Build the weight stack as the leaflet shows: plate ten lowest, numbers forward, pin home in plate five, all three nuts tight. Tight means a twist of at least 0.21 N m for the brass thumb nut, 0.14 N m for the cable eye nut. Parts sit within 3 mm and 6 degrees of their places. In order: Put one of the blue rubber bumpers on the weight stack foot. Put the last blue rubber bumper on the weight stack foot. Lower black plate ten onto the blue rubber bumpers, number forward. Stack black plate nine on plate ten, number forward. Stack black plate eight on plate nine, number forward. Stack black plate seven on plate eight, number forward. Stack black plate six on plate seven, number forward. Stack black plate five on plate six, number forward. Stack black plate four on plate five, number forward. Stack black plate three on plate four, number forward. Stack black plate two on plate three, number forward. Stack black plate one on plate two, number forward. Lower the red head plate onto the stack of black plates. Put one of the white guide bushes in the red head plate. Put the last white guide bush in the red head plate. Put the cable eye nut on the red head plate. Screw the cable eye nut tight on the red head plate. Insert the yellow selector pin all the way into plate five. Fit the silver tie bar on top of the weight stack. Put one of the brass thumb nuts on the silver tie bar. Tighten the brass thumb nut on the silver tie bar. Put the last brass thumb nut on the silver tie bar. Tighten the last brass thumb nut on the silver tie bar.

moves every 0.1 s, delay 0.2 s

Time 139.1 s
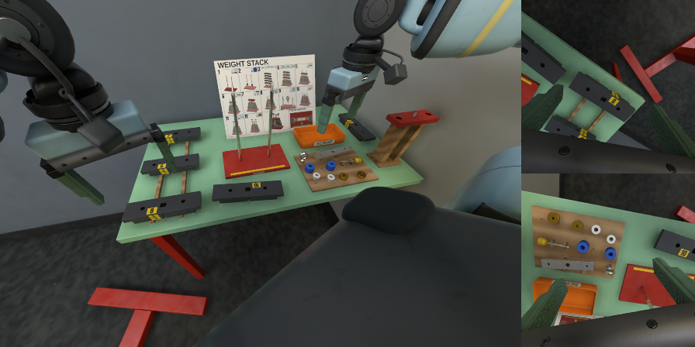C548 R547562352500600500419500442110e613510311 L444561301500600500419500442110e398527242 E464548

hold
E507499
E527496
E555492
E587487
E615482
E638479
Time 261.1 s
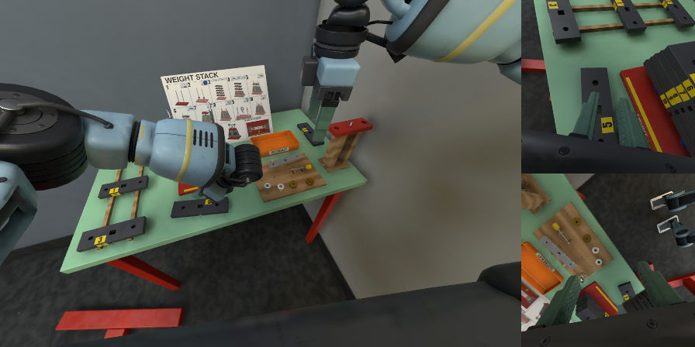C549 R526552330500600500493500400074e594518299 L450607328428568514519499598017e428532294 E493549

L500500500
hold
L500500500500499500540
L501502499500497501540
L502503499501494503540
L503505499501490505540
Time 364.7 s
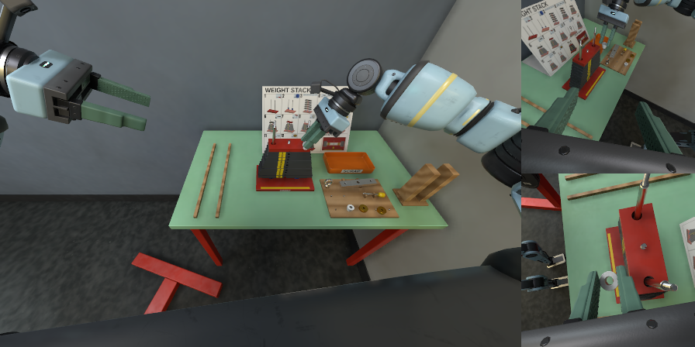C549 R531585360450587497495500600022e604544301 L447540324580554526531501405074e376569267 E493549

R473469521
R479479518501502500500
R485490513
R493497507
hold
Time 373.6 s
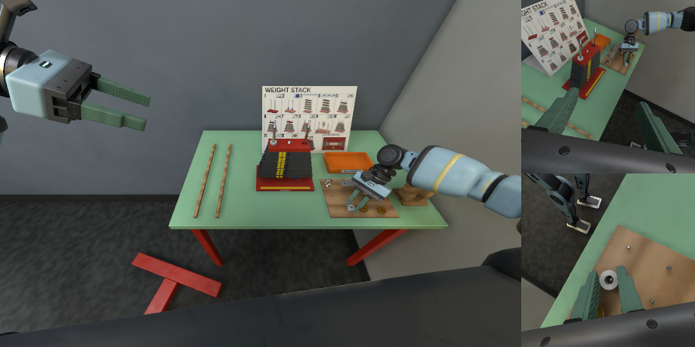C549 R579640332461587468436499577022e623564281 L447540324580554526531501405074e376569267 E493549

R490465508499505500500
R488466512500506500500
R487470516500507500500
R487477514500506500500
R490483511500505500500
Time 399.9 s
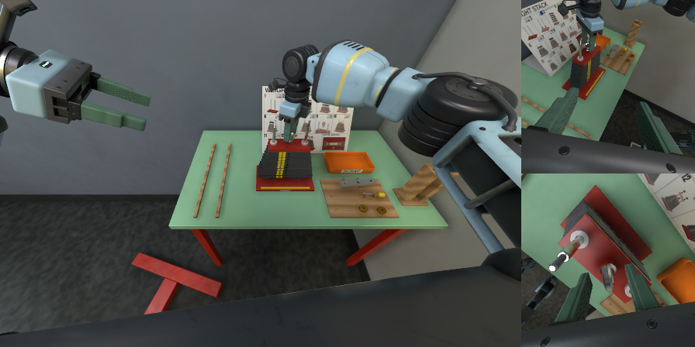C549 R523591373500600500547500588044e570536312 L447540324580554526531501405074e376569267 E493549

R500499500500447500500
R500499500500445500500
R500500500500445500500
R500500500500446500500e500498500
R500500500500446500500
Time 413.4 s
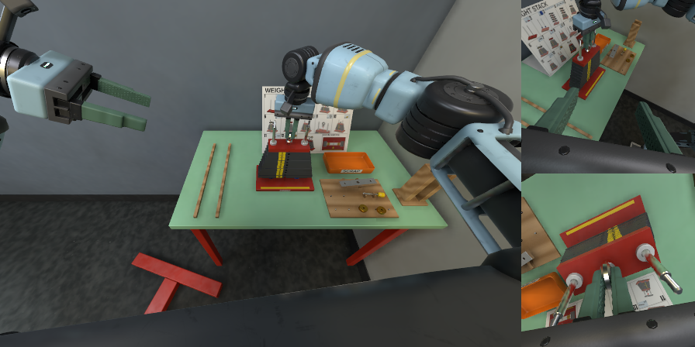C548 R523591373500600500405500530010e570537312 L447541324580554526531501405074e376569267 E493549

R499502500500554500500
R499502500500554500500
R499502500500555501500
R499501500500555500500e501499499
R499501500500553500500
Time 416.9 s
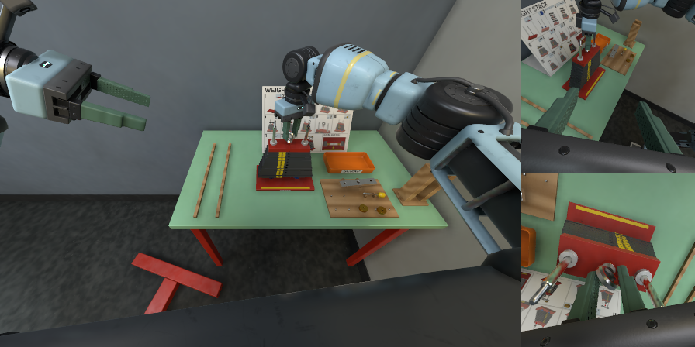C549 R523591373500600500412500453019e570538312 L447540324580554526531501405074e376569267 E493549

hold
R499500500500502500500
R499500500500512500500
R499500500500525500500
R499501500500540500500
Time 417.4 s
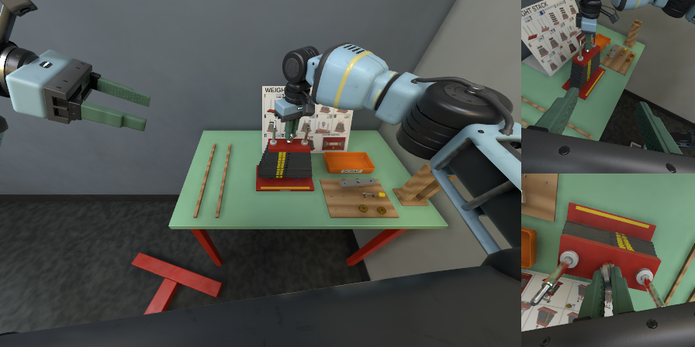C549 R523591373500600500410500456010e570538312 L447540324580554526531501405074e376569267 E493549

R500501500500551500500e500498500
R500500500500556500500
R500500500500557500500
R500500500500557500500e500498500
R500500500500557500500
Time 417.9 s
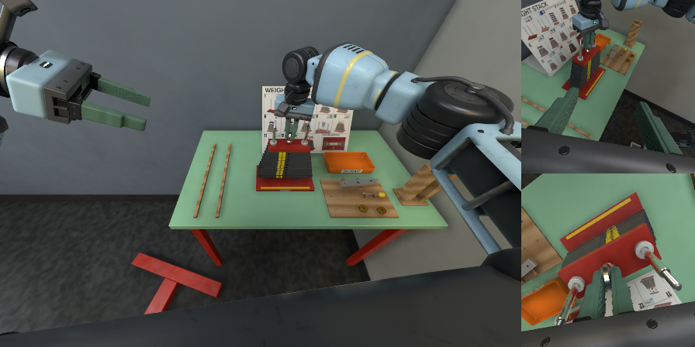C549 R523591373500600500408500539010e570538312 L447540324580554526531501405074e376569267 E493549

R500500500500557500500
R500501500500555500500
R500501500500546500500e499496500
R500501500500533500500
R500501500500518500500
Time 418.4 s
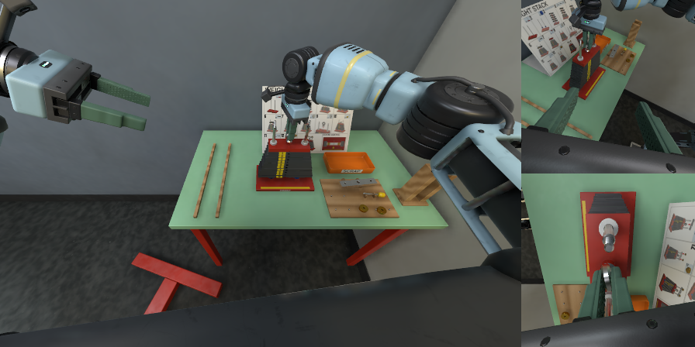C549 R523591373500600500487500599010e570538312 L447540324580554526531501405074e376569267 E493549

R500501500500507500500
hold
hold
hold
R500501499500502500526
hold
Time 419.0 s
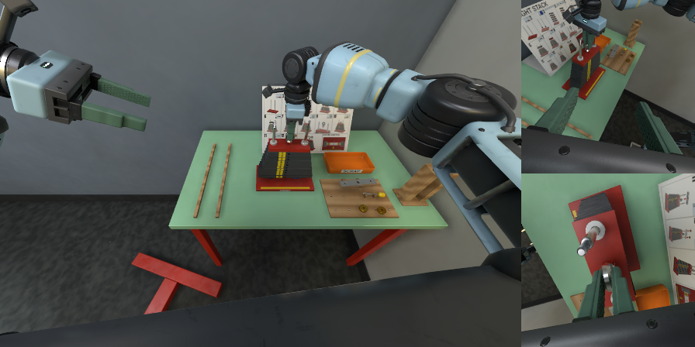C549 R523592373500600500508500600010e570537312 L447540324580554526531501405074e376569267 E493549

hold
hold
hold
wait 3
R500487500
R501474498500499500497
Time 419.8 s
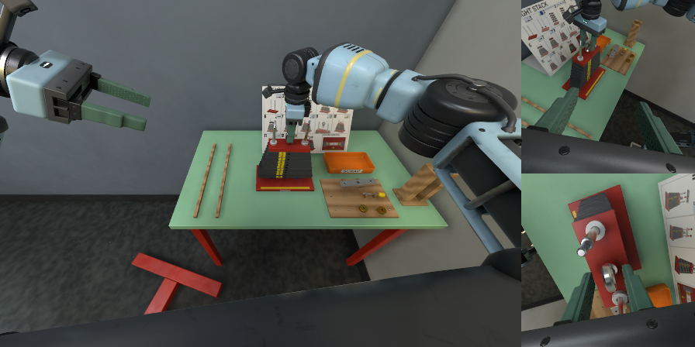C549 R523592373500600500510500600036e570537312 L447540324580554526531501405074e376569267 E493549

R508467491500492501507
R518470483499483501500
R527485476499475501500
R530504471500470501500
R532514472499467501500e547506485
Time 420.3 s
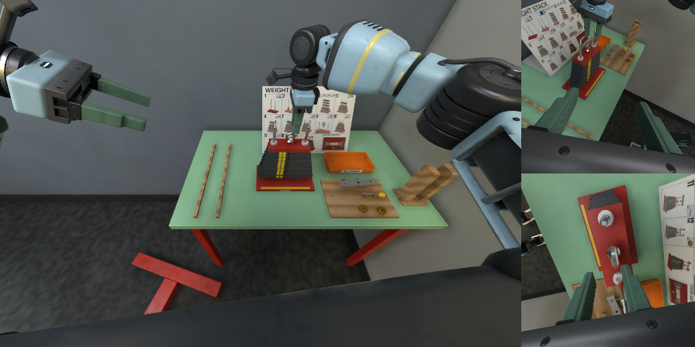C549 R527579369499600500497500600033e577531310 L447540324580554526531501405074e376569267 E493549

R531515476499466501500
R530516480498466501500
R530517483498467501500
R531517486498467501500
R531517489498466501500
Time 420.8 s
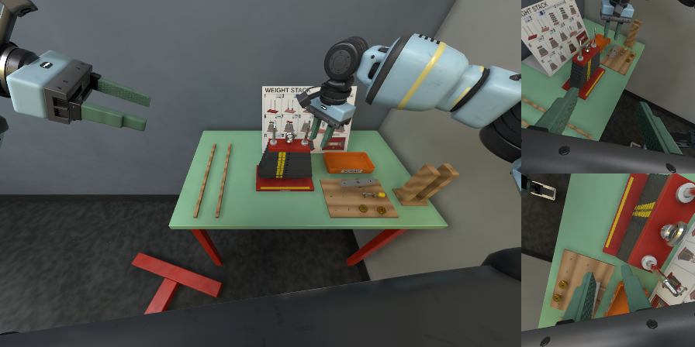C549 R543585356498600499440500580033e600534303 L447540324580554526531501405074e376569267 E493549

R530516492498466501500e520506487
R529514494499467500500e517504488
R530515495499467500500e516505488
R531515496498466500500
R532516496498466500500
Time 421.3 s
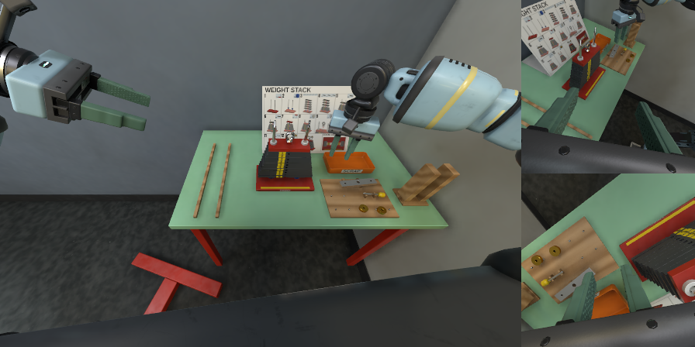C549 R560593350498600495404500530033e612539295 L447540324580554526531501405074e376569267 E493549

R532515498499467500500
R533515499499467499500
R532515499499466499500
R533515500499466499500e510502490
R534516500499466499500e509501491
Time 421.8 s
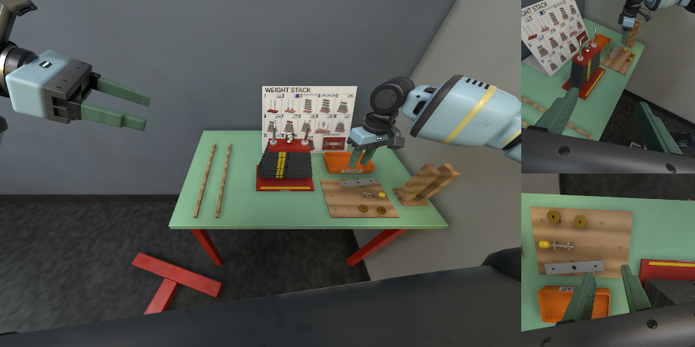C549 R577601348503600492405500467033e619543289 L447540324580554526531501405074e376569267 E493549

R534516500499466499500
R535519499499467498500
R537519500500467498500
R538520500499466499500
R540522500499467499500
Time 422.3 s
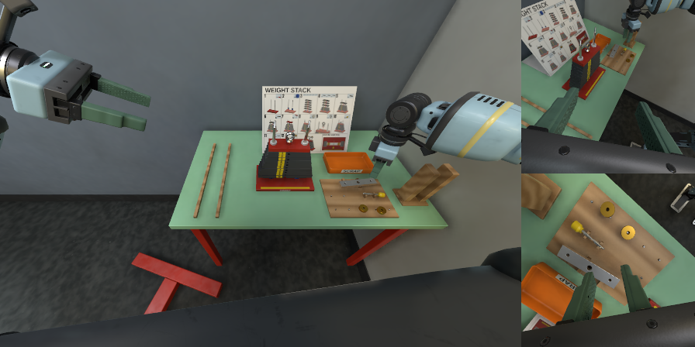C549 R596611348509599494443500418033e625545283 L447540324580554526531501405074e376569267 E493549

R540524500500470499500
R529523500501479499500
R516520500501488499500
R506512501500494499500
R502504501
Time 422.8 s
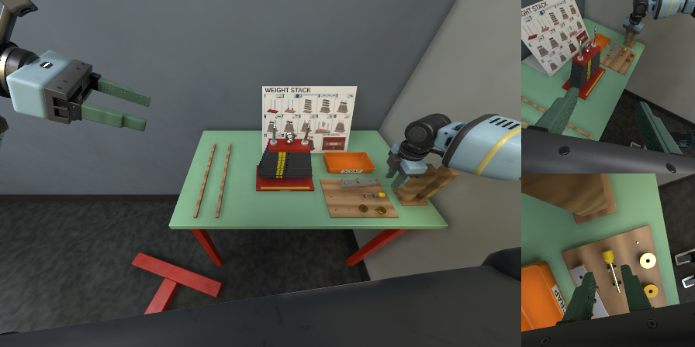C549 R616623348513599499495500400033e629549277 L447540324580554526531501405074e376569267 E493549

hold
hold
R499508500500501500500e498499503
R499517500
R499524501500501500500
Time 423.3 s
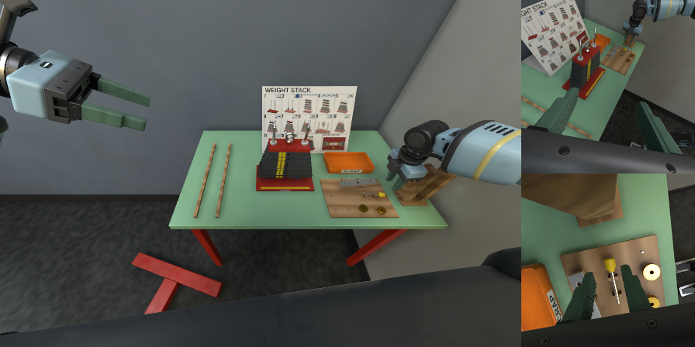C549 R617626348514599500500500400033e629550277 L447540324580554526531501405074e376569267 E493549

R500527500
R500524500501501500500
R500519500
R501515500
R501512500
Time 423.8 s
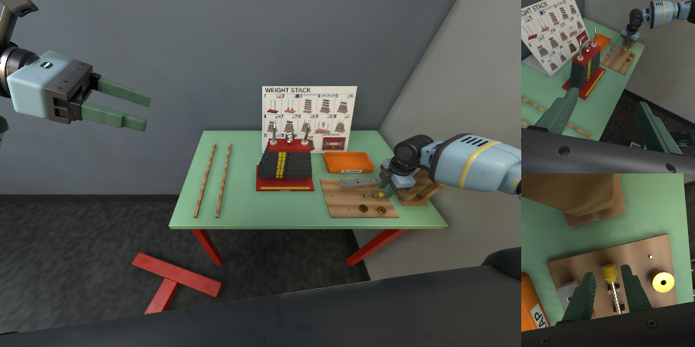C549 R617639348514599500498500400033e627554279 L447541324580554526531501405074e376569267 E493549

R500507500
hold
R500500500500500501467
hold
hold
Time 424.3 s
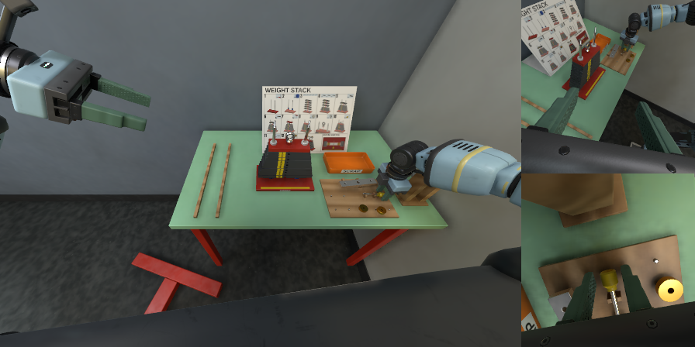C549 R617643348514599500498501400033e626556280 L447541324580554526531501405074e376569267 E493549

hold
hold
hold
hold
hold
R500497500
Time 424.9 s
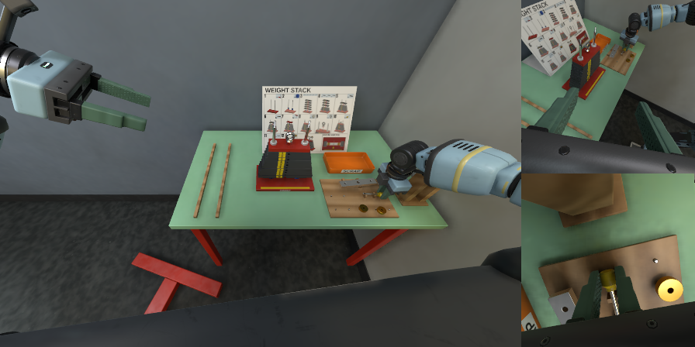C549 R617643348514599500498501400019e626556280 L447541324580554526531501405074e376569267 E493549

R501492500
R500489499
R499489500
R500492500
hold
hold
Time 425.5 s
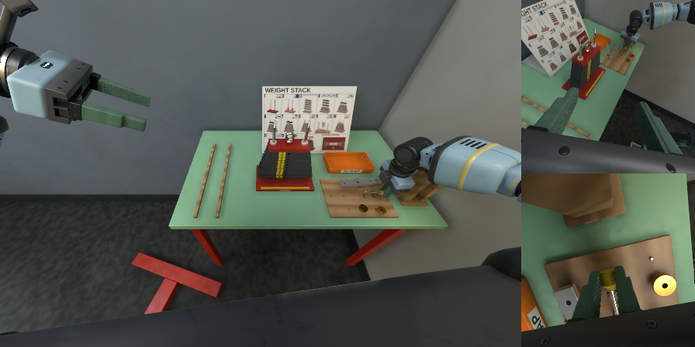C549 R617639348513599501498501400019e627555279 L447540324580554526531501405074e376569267 E493549

hold
R493493498500502500500
R484486495499504499500
R471487492499509499500e499492503
R461493489500514499500
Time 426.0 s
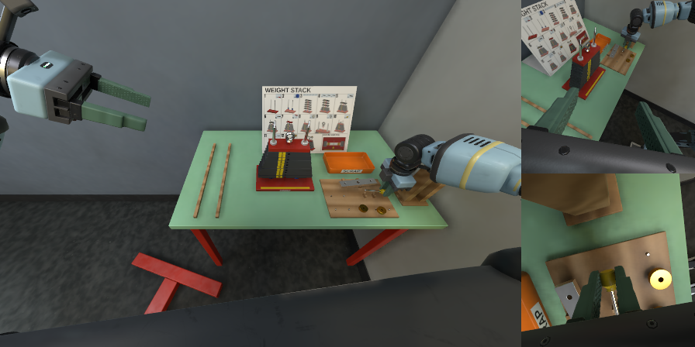C549 R615636348513599500496501400019e628554278 L447541324580554526531501405074e376569267 E493549

R458496489500516499500
R460498490499517500500
R462501490499518500500
R463502490499518499500
R464501490499518499500e488501513
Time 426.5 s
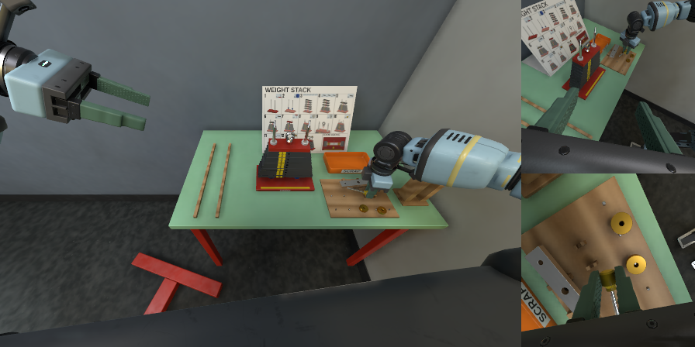C549 R595633342514599495469500405019e625552282 L447540324580554526531501405074e376569267 E493549

R465501490499518499500e487501513
R465501490500518499500e487503512
R464501489499518500500e486504512
R463501489499518500500
R462501489499518500500
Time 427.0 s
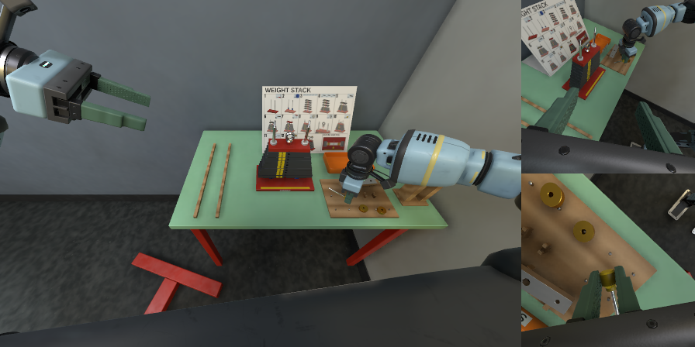C549 R577634337514599490442501419019e619554289 L447540324580554526531501405074e376569267 E493549

R459502488499518499500
R457504488499517499500
R463513489499514500500e480509513
R473520491500510500500
R486521495500505500500
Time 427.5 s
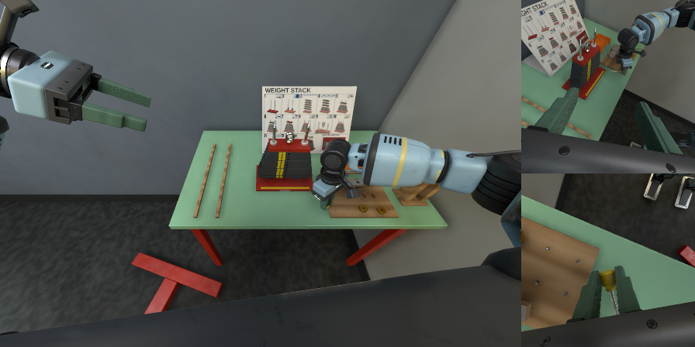C549 R553636330511598484417500445019e609558296 L447541324580554526531501405074e376569267 E493549

R496517499
R500514501
R500511501
R500507500
hold
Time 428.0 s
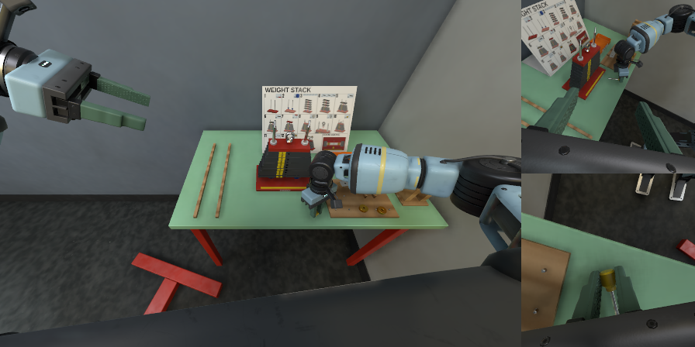C549 R548645329510598483413500450019e603563299 L447540324580554526531501405074e376569267 E493549

hold
R500504500500500500515
hold
hold
hold
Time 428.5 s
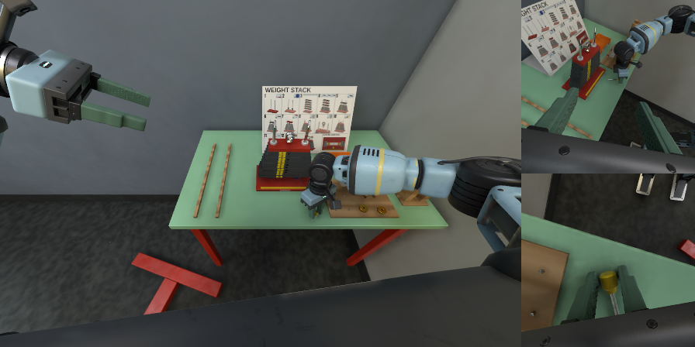C549 R548646329510598482413500450033e603564299 L447540324580554526531501405074e376569267 E493549

hold
hold
hold
R499489503
R499479506500498500500
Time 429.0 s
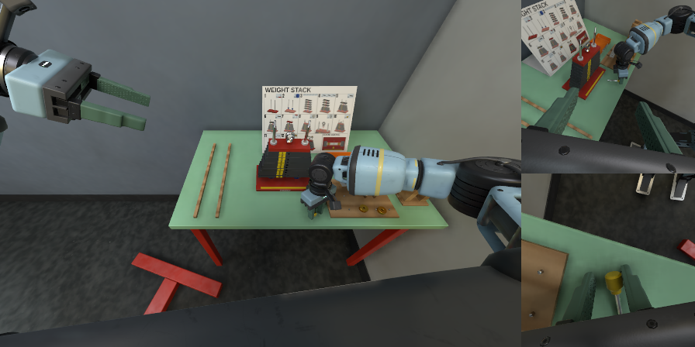C549 R548646329510598483413500450034e603564299 L447540324580554526531501405074e376569267 E493549

R500478508498487499500
R502484507495476497500
R503488508495470495500e484489511
R504491509495469494500
R504492509496469493500
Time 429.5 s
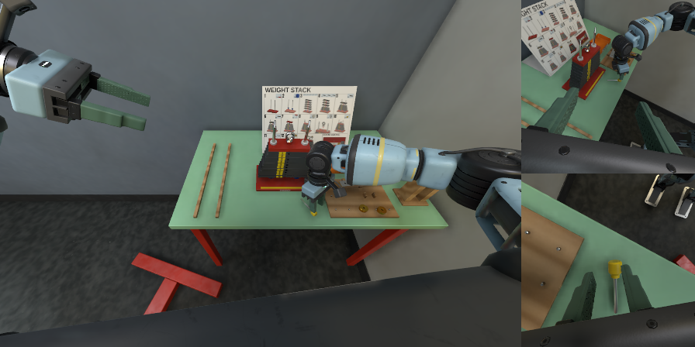C549 R549637332517597482428500431034e601560301 L447540324580554526531501405074e376569267 E493549

R505493509496469493500
R505494511497468493500
R505494512498468493500
R505494510499469492500e493489504
R506493508501469492500e497487503
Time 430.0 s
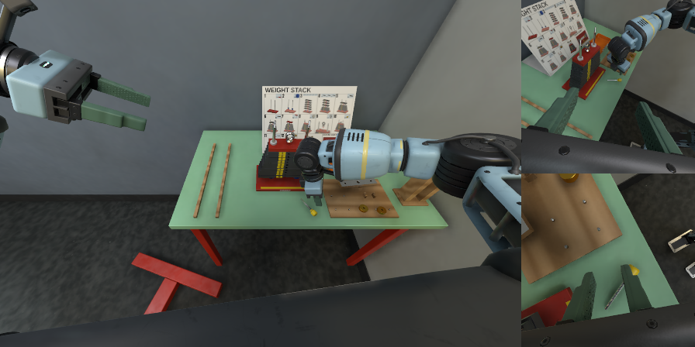C549 R551633338537592492479500402034e593556305 L447540324580554526531501405074e376569267 E493549

R505493504502469493500e504488500
R504494499502469493500e506490499
R503494497502469493500e507490498
R502496496503469493500e509491497
R501496496504469493500e510491496
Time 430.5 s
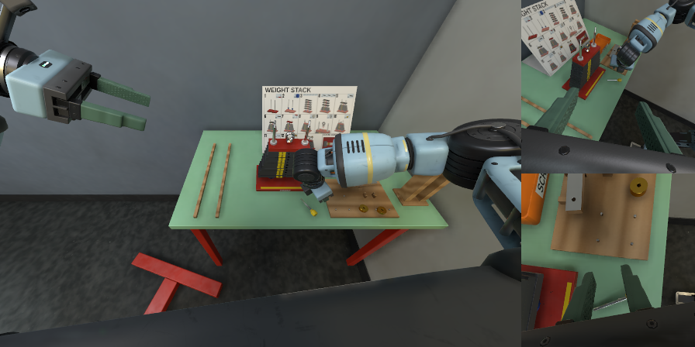C549 R554630340547586520538500407034e593550306 L447540324580554526531501405074e376569267 E493549

R500496495505469494500e511491495
R498495495506469495500
R498497494506469496500e522499489
R498497495506469497500e529506483
R498498494507469497500e535513477
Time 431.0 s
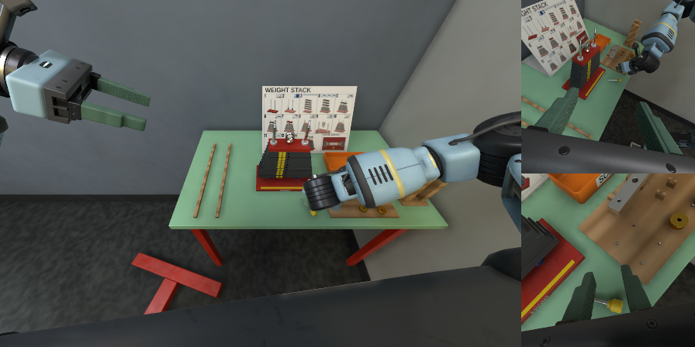C549 R554627337535577553583500445034e599545303 L447540324580554526531501405074e376569267 E493549

R496497493508468498500e538517471
R495498491508468499500e542519464
R495498491508469500500e541514460
R496498490508469501500e538506458
R496500488507469502500e534503457
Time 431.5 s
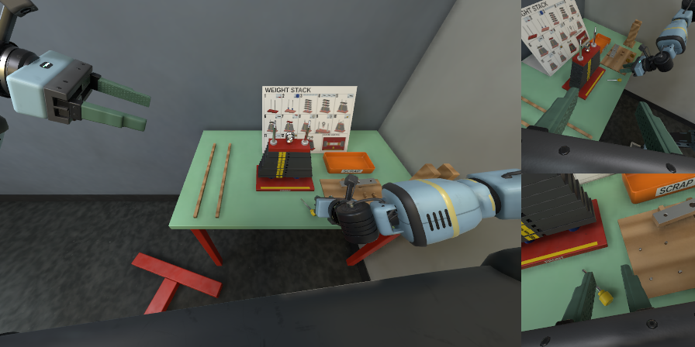C549 R552626333500568573600500501034e618552290 L447540324580554526531501405074e376569267 E493549

R496502488506472503500e528503460
R498505490505479503500
R499509493503487502500
R500508496501494501500
hold
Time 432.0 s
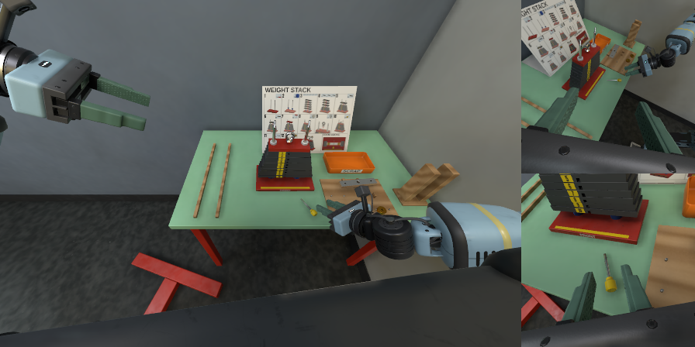C548 R550627327462559571588500547034e633554270 L447540324580554526531501405074e376569267 E493549

hold
hold
R496511504
R492523507
R492529508
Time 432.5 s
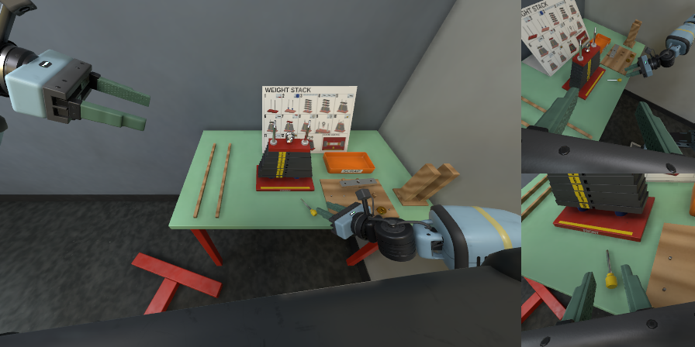C549 R550629327460558571587500550034e634555268 L447540324580554526531501405074e376569267 E493549

R494528508500501500500
R496523505
R497517503
R499509502
hold
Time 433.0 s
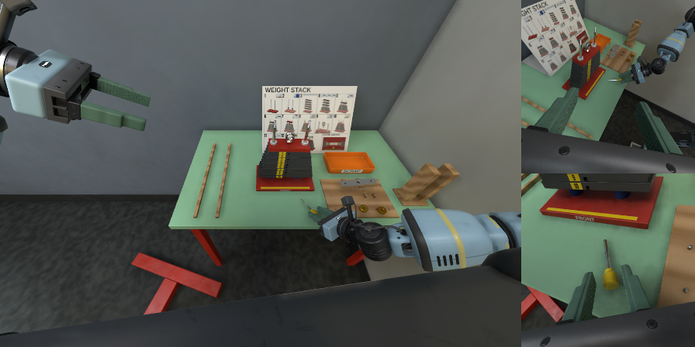C549 R546643331460558571587500549034e628563276 L447540324580554526531501405074e376569267 E493549

hold
R500500500500500500466
R500500500
hold
hold
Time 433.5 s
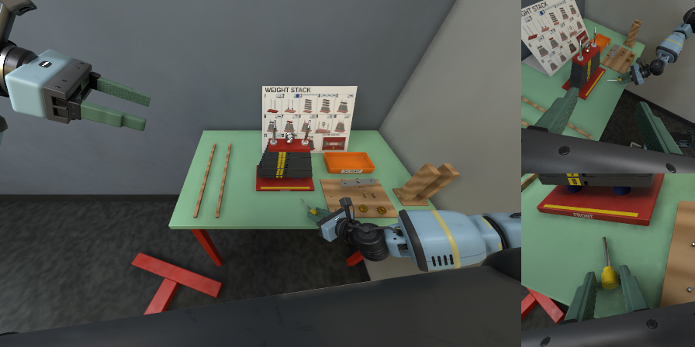C549 R546644331460558571587500549022e627564276 L447540324580554526531501405074e376569267 E493549

R500498500
R499488500
R496476501500501500500
R488470505501507500500e495490511
R481469509502512501500e485496520
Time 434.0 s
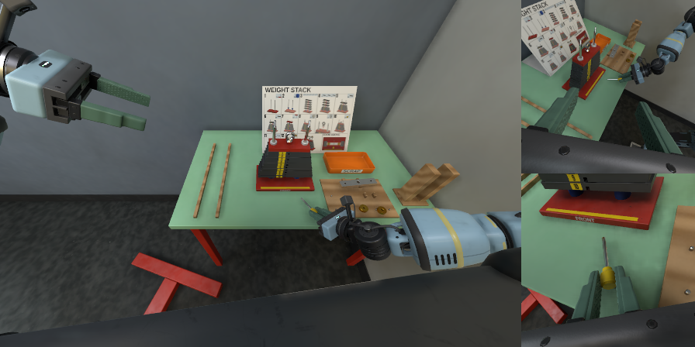C549 R546641331460558571587500549019e627563276 L447540324580554526531501405074e376569267 E493549

R481477508502512501500
R487486506502509501500
R494495503501505500500
hold
hold
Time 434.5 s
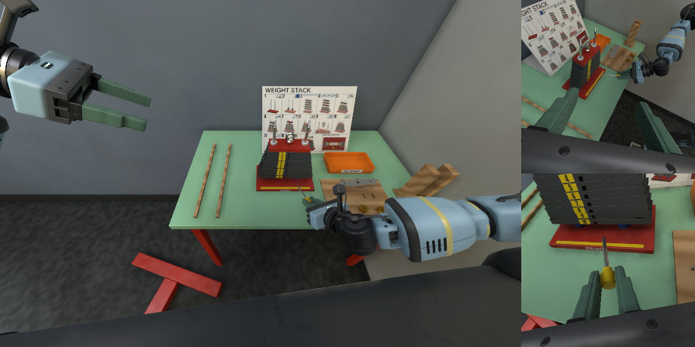C549 R538629334472556578594500534018e622562284 L447541324580554526531501405074e376569267 E493549

hold
R494495503501503501500
R487491506502507501500
R481488508502512500500
R480486510502515500500
R480486511503515500500
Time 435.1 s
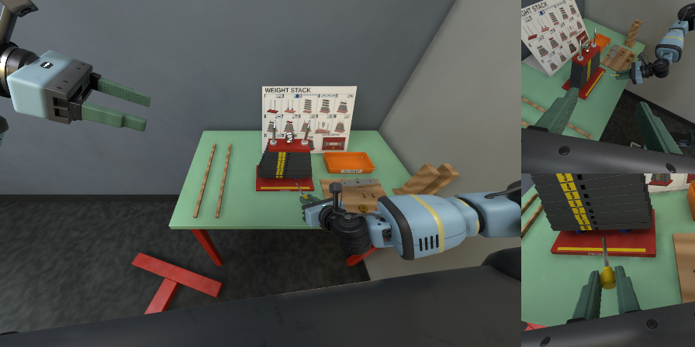C549 R535627336476554580596500528018e618564287 L447540324580554526531501405074e376569267 E493549

R481488511503513500500
R484489510502510500500
R488491510501508501500
R493495512501504501500e487497508
R497498513
